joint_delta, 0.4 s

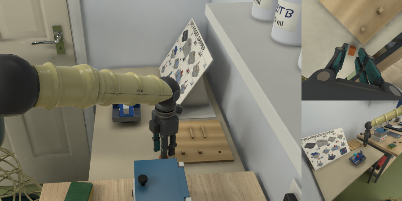R joints 131 38 35 101 -61 -61 19, 763 -280 9, 0 0 -100, 35 -94 0, 32. Torso joints 555. Camera 578 -1078 774, 14 81 -57, 98 -18 0

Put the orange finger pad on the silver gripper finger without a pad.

R488494492503491518500500
